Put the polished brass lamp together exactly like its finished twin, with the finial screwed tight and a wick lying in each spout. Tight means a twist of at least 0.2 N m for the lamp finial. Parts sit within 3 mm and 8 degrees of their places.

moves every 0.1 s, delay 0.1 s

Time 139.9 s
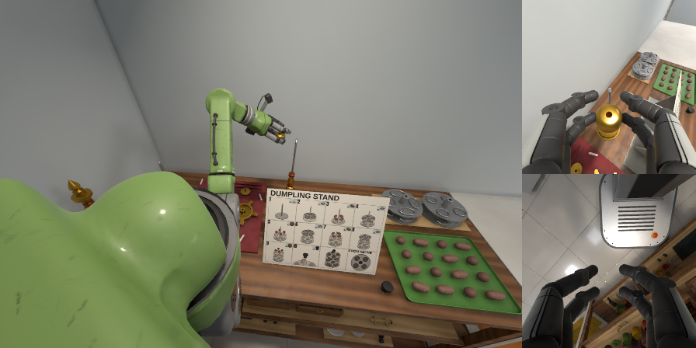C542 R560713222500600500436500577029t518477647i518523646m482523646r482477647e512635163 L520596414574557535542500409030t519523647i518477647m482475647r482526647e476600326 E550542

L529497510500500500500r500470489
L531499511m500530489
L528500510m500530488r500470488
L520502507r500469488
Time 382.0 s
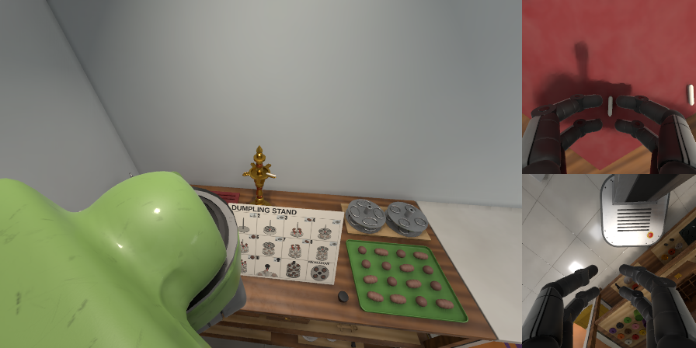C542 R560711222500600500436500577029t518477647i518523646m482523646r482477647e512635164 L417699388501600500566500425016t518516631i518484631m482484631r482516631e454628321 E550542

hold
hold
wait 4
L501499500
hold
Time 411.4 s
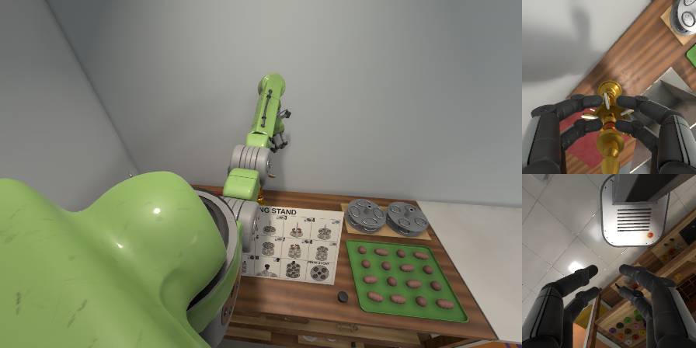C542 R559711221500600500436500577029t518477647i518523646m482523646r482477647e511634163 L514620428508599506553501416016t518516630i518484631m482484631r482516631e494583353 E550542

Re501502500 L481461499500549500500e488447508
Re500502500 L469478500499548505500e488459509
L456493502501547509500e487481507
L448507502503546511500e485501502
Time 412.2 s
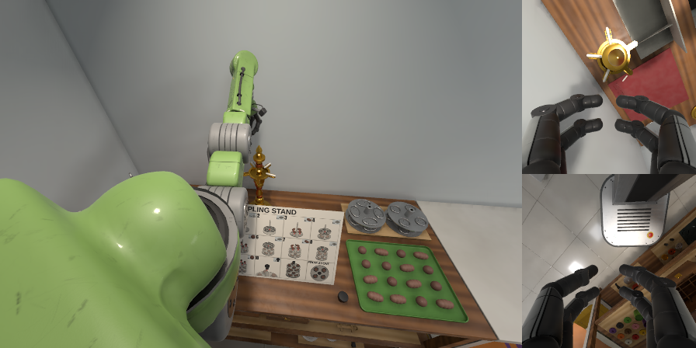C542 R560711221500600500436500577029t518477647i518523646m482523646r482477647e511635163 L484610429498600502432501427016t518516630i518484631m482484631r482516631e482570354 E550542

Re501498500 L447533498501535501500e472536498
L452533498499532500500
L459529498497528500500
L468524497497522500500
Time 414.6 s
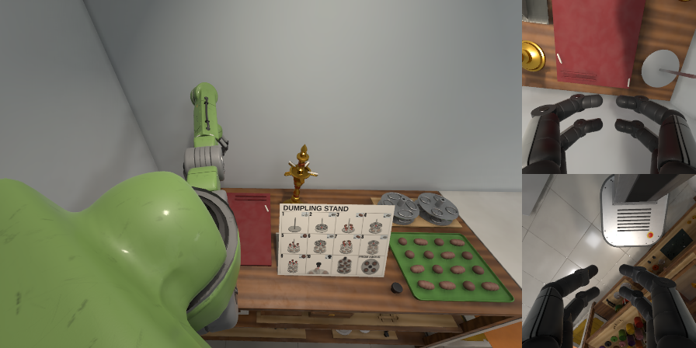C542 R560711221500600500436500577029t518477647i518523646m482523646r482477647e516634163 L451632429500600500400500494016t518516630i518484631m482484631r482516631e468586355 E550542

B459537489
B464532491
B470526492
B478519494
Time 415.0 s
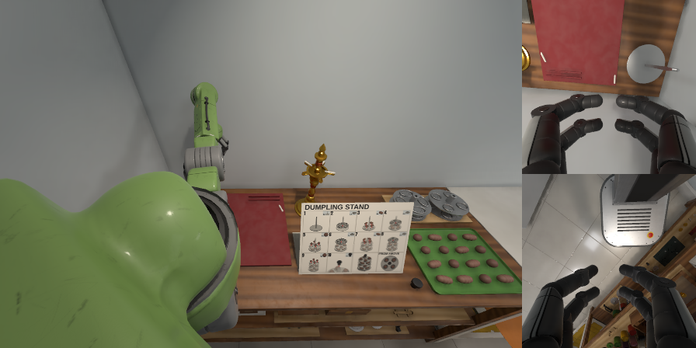C542 R561711221500600500436500577029t518477647i518523646m482523646r482477647e515634163 L452632429500600500400500494016t518516630i518484631m482484631r482516631e468586354 E550542

B486513496
B493506499
hold
hold
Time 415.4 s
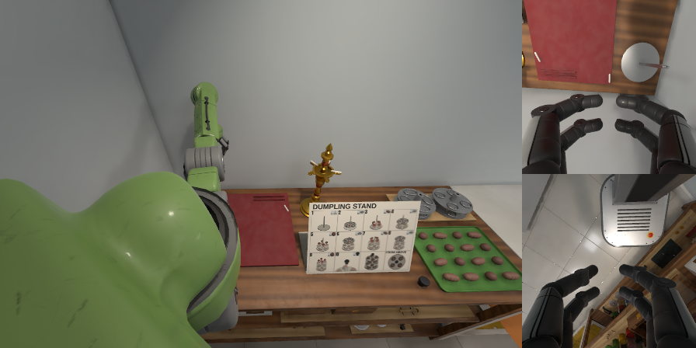C542 R561711221500600500436500577029t518477647i518523646m482523646r482477647e512634163 L452632429500600500400500494016t518516630i518484631m482484631r482516631e466586355 E550542

hold
hold
hold
hold
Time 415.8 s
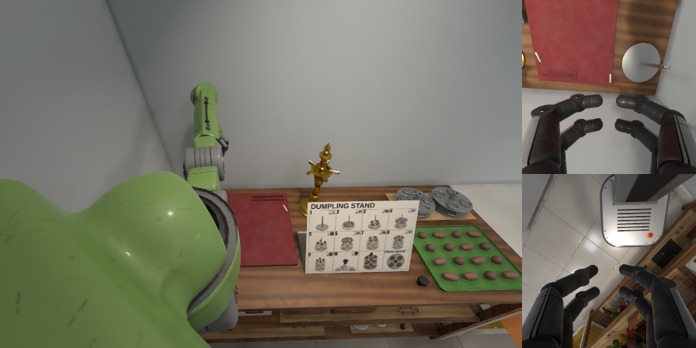C542 R559711221500600500436500577029t518477647i518523646m482523646r482477647e511634163 L451632429500600500400500494016t518516630i518484631m482484631r482516631e464586355 E550542

R500502499 L499501498
R501507498e500506500 L501505498e500506500
R501512498e500512499 L502510498e500512500
R500516499e501518499 L502515498e500517501
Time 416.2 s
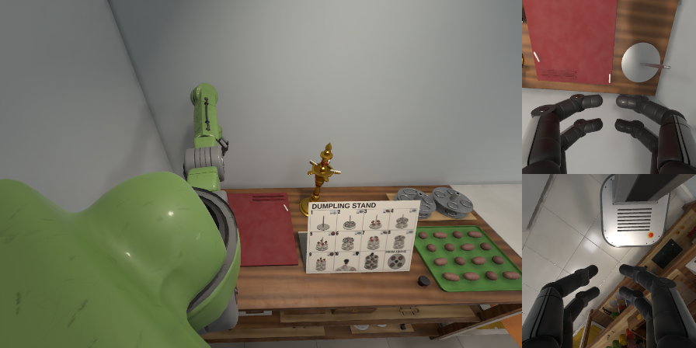C542 R560711221500600500436500577029t518477647i518523646m482523646r482477647e512633163 L451633429500600500400500494016t518516630i518484631m482484631r482516631e465585355 E550542

R500519500e502520499 L500519499e500520500
R500524499e502522500 L499524499e500522500
R500527499e501522500 L499526498e500524500
R500525499e501522500 L500523498e500523500
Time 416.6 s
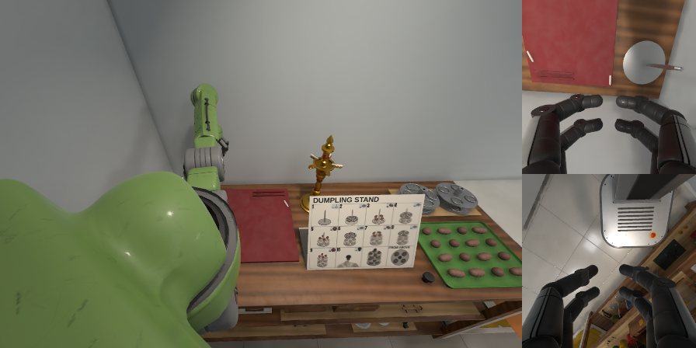C542 R560712221500600500436500577029t518477647i518523646m482523646r482477647e512633163 L451634429500600500400500494016t518516630i518484631m482484631r482516631e465585355 E550542

R500521499e500521499 L500520498e500521500
R500520498e500521499 L501519498e500520500
R500521498e500521499 L500520498e500521500
R500521499e501522499 L500519498e500521501
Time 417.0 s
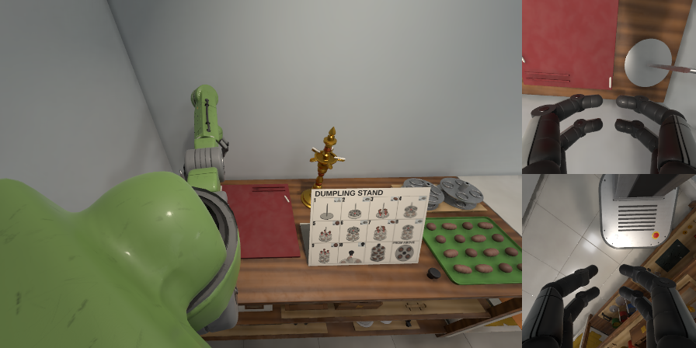C542 R560713221500600500436500577029t518477647i518523646m482523646r482477647e512633163 L451634429500600500400500494016t518516630i518484631m482484631r482516631e465585354 E550542

R500521499e501522499 L500520498e500521501
R500522499e501522500 L500521498e500522500
R500521499e501521500 L500520499e500521500
R500521499e501521500 L500520499e500521501
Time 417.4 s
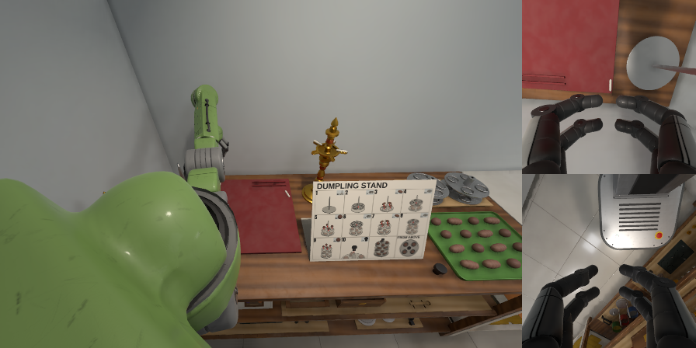C542 R560713221500600500436500577029t518477647i518523646m482523646r482477647e512633163 L451634429500600500400500494016t518516630i518484631m482484631r482516631e465585354 E550542

R500521499e500521499 L500519498e500521500
R500521499e501521500 L500520498e500521500
R500520499e501521500 L500519498e500520500
R500520499e500521500 L500520498e500520500
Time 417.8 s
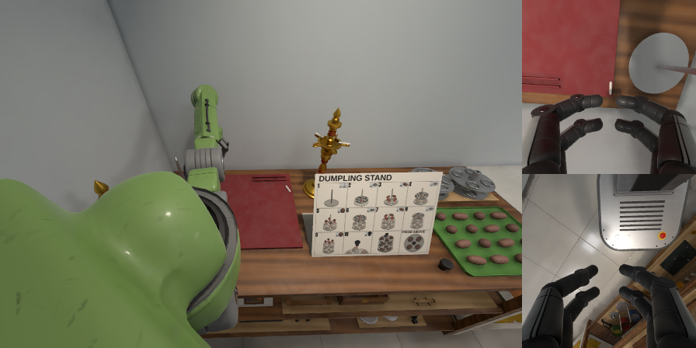C542 R560713221500600500436500577029t518477647i518523646m482523646r482477647e512633163 L451634429500600500400500494016t518516630i518484631m482484631r482516631e465586355 E550542

R500521499e500521500 L500519499e500520501
R500521499e501521500 L500519499e500521501
R500521499e501521499 L500519499e500521500
R500520499e500521499 L500519498e500520500
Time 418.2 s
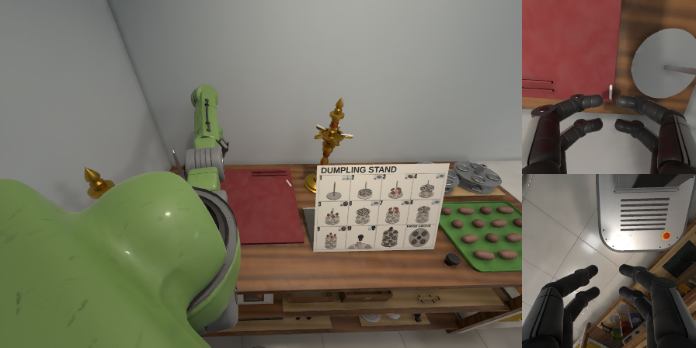C542 R560713221500600500436500577029t518477647i518523646m482523646r482477647e512633163 L451634429500600500400500494016t518516630i518484631m482484631r482516631e465585355 E550542

R500520499e500521500 L500520498e500520500
R500520499e500521500 L500519498e500520500
R500520499e501521500 L500519498e500520501
R501517499e500520499 L500516499e500518501
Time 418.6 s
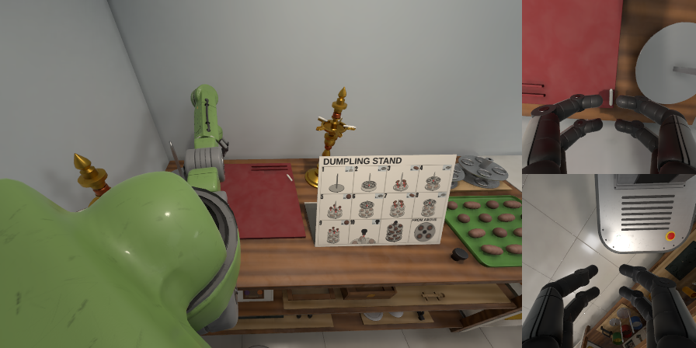C542 R560712221500600500436500577029t518477647i518523646m482523646r482477647e512633163 L451634429500600500400500494016t518516630i518484631m482484631r482516631e465585355 E550542

R500512499e500516499 L500511499e500514501
R500506499e501510499 L500505499e500508501
hold
hold
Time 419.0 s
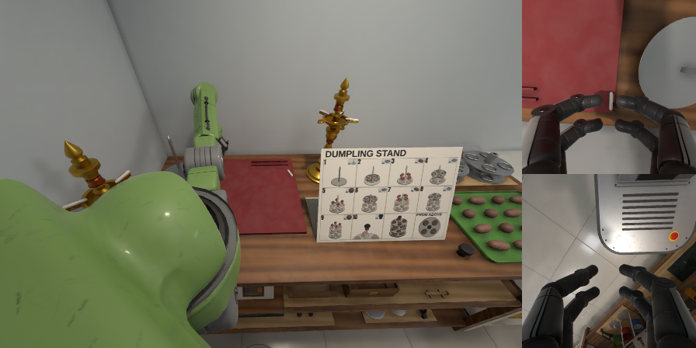C542 R560710221500600500436500577029t518477647i518523646m482523646r482477647e511634163 L451632429500600500400500494016t518516630i518484631m482484631r482516631e464585355 E550542

hold
hold
hold
L498505499501499500500
L496512500502499500500
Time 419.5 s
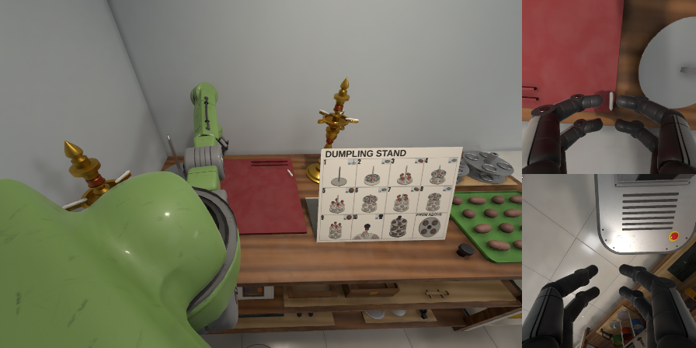C542 R560711221500600500436500577029t518477647i518523646m482523646r482477647e511634163 L451632429500600500400500494016t518516630i518484631m482484631r482516631e464585355 E550542

L496515500501500500500
L498513500499501500500
L499508499
L500502499500501500500
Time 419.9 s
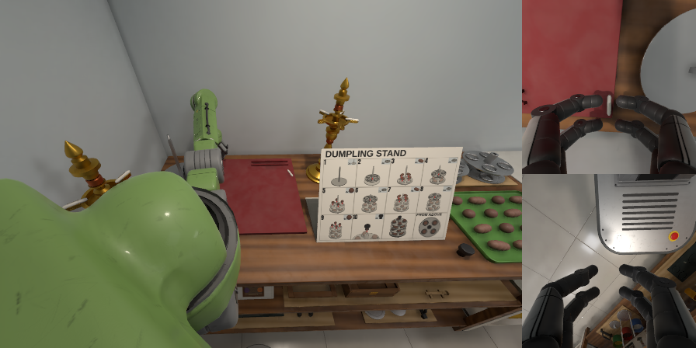C542 R560711221500600500436500577029t518477647i518523646m482523646r482477647e511634163 L450638430500600500400500494016t518516630i518484631m482484631r482516631e464588355 E550542

hold
hold
hold
L500508499500499500500
L500516499
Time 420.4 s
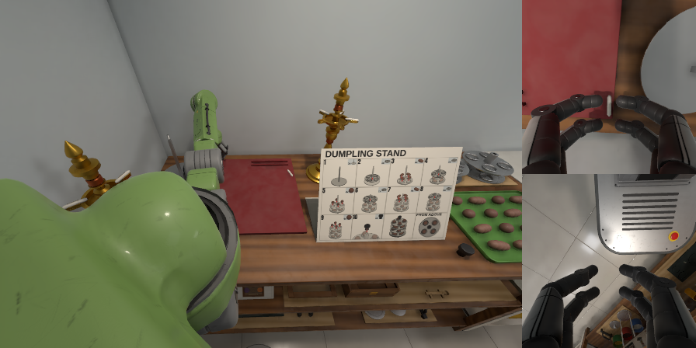C542 R560711221500600500436500577029t518477647i518523646m482523646r482477647e511634163 L450639430500600500400500494016t518516630i518484631m482484631r482516631e464588355 E550542

L500521499
L500521499
L500518498
L500512499
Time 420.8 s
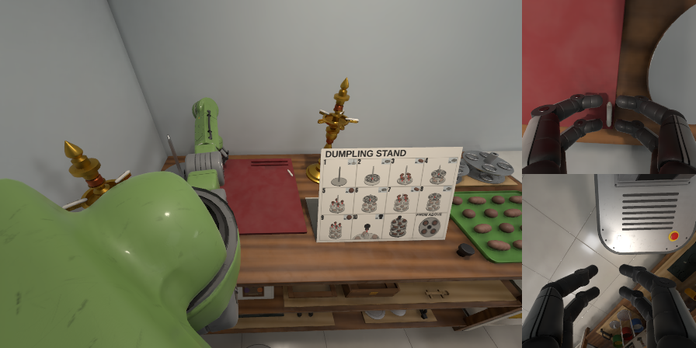C542 R560711221500600500436500577029t518477647i518523646m482523646r482477647e511634163 L450647430500600499400500494016t518516630i518484631m482484631r482516631e464591354 E550542

L500506499
hold
Lm500499500
R500500500
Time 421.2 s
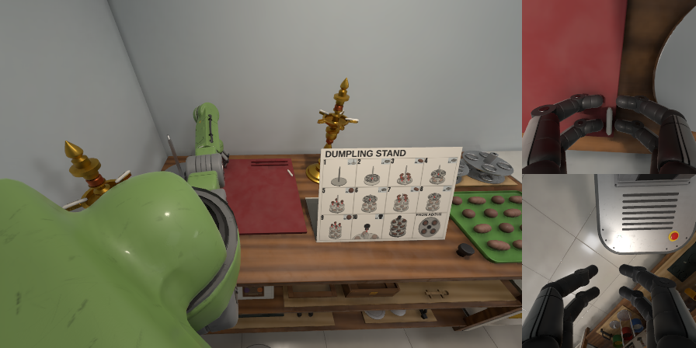C542 R560711221500600500436500577029t518477647i518523646m482523646r482477647e511634163 L450650430500600500400500494015t518516630i518484630m482485630r482516631e464592355 E550542

Lt500498500i500502500m500502500r500497500
Lt500495501i500504501m500504501r500495500
Lr500495500
Lt500496500i500504500m500504500r500500499
Lt500497500i500505500m500505500r500500499
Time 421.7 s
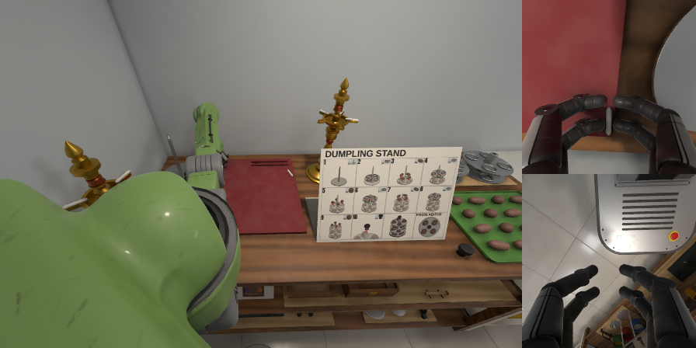C542 R560711222500600500436500577029t518477647i518523646m482523646r482477647e511634163 L450650430500600500400500494008t518511631i518487631m482488631r482514632e464592355 E550542

Lt500497500i500505500m500505500
Lt500497500i500505500m500505500
Lt500497500i500505500m500505500
Lt500497500
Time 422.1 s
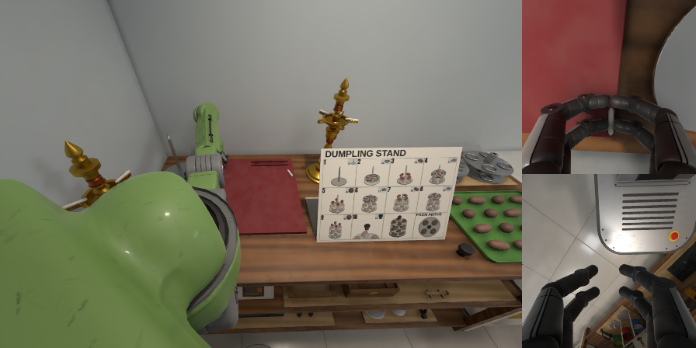C542 R560711221500600500436500577029t518477647i518523646m482523646r482477647e511634163 L450650430500600500400500494000t518508630i518493630m482493630r482515631e464592355 E550542

Lt500499500i500501500m500500501
Lt500500499i500503498m500502498r500496498
L500497498t500498498i500505497m500504497r500494497
L500493498
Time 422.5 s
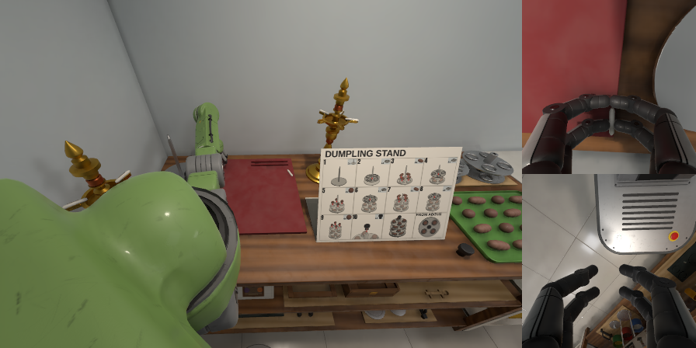C542 R560711221500600500436500577029t518477647i518523646m482523646r482477647e511634163 L450650430500600500400500494000t518507630i518494630m482494630r482515631e464592355 E550542

L500490499m500505498r500494498
L501489498r500495498
L502486498
L505483497
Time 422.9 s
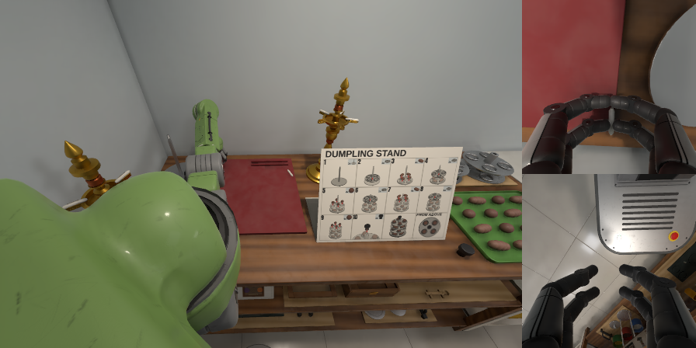C542 R560711221500600500436500577029t518477647i518523646m482523646r482477647e511634163 L450646430500600500400500494000t518507630i518495630m482495630r482513630e464591354 E550542

L515480495501501500500
L527478492502502500500
L539476489501503500500
L547473487
